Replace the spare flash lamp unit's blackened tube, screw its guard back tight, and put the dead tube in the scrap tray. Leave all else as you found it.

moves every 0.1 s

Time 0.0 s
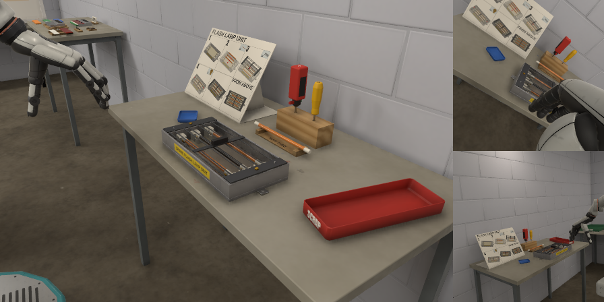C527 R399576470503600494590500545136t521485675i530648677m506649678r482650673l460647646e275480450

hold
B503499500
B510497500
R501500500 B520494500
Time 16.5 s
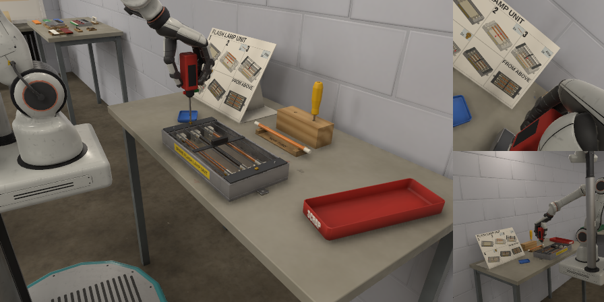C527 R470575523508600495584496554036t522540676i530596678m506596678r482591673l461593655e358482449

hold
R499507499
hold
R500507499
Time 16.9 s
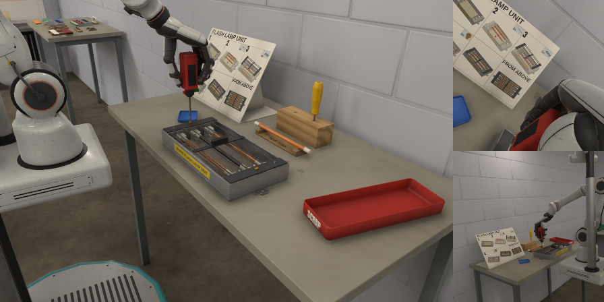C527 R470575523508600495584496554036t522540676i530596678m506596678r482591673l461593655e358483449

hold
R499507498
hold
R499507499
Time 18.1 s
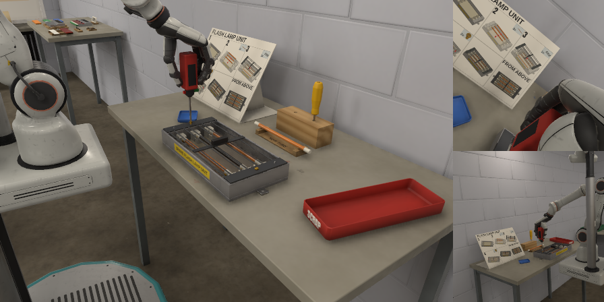C527 R470575523508600495584496554036t522540676i530596678m506596678r482591673l461593655e358483449

R499502499
R499496499
R500490500
R502485497
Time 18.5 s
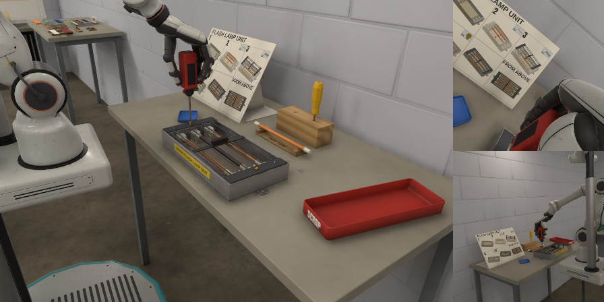C527 R469573523507600495584497554036t522539676i530596678m506596678r482591673l461593655e358483449

R511486483
R521489468500499500500
R528491459
R530492456
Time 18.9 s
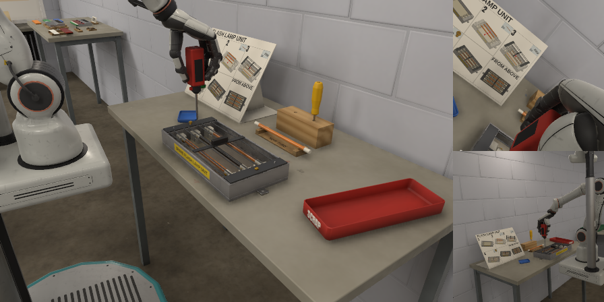C527 R477568511507600495583496555036t522539676i530596678m506596678r482591673l461593655e356482455

R530494456
R531496454499500500500
R530499453t501531490
R529500453
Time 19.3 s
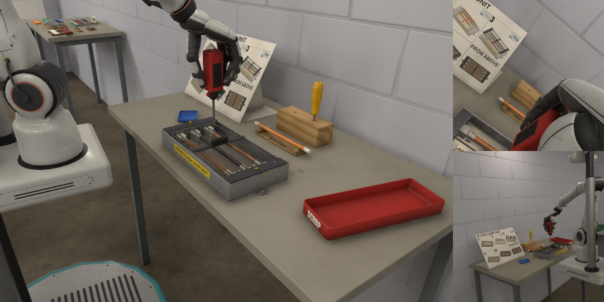C527 R491567492507600496583496555036t522539676i530596678m506596678r482591673l461593655e365479465

R528500454
R529499454
R530500454
R528502456
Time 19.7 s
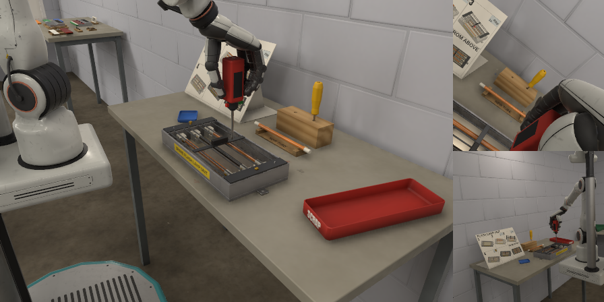C527 R504567472507600496583496555036t521539676i530596678m506596678r482591673l461593655e380477466

R528503456
R526503459
R521502466
R515501476
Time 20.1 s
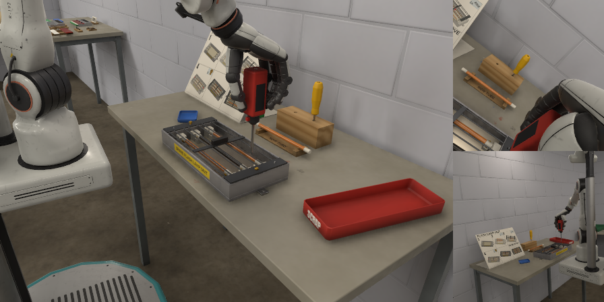C527 R515569455507600496583497556036t521539676i530596678m506596678r482591673l461593655e395477462

R507500489
R501499497
hold
hold
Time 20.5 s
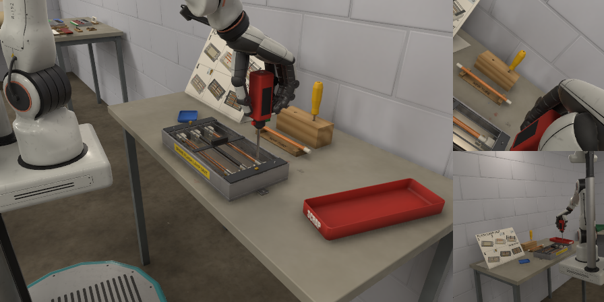C527 R518569451507600495583497555036t521539676i530596678m506596678r482591673l461593655e398478461

hold
hold
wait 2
R500498501
Rt503531490m501487495
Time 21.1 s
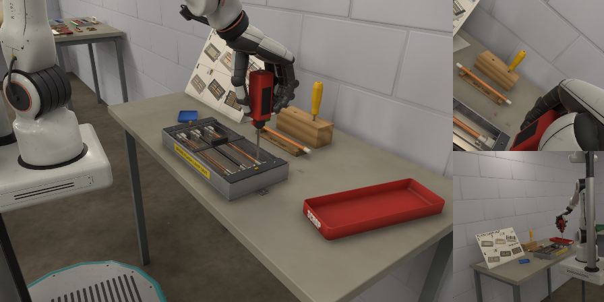C527 R518569452507600495583497555036t521539676i530596678m506596678r482591673l461593655e398478461

R499499501
hold
hold
R500507499
